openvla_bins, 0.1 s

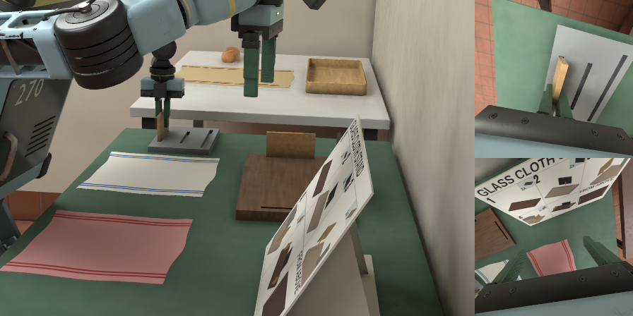R 35 -119 1229, -3 96 29, -24 27 -93, 110. L -202 -96 2144, -2 96 27, 99 4 -9, 8. Base. Camera 579, 3 -96 -29

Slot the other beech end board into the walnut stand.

128 128 128 128 128 128 255 128 128 128 128 128 128 0 128 128 128
